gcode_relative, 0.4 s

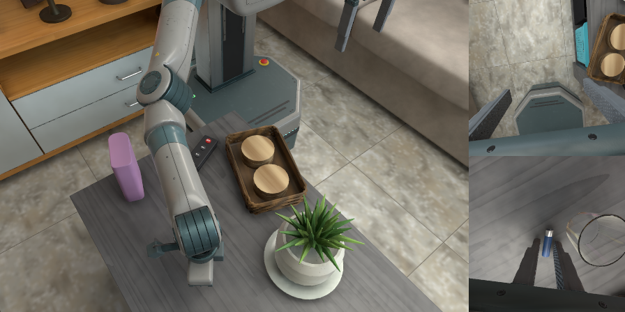R 670 -627 15, -9 6 -99, -80 58 11, 24. L 519 -51 333, 0 0 -100, 0 -100 0, 128. Camera 944 -759 836, -48 37 -79, 60 80 1

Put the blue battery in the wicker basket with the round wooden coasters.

T1 G91 G1 X-0.8 Y-0.1 Z0.2 A-0.2 B-0.3 C0.0 S0.2
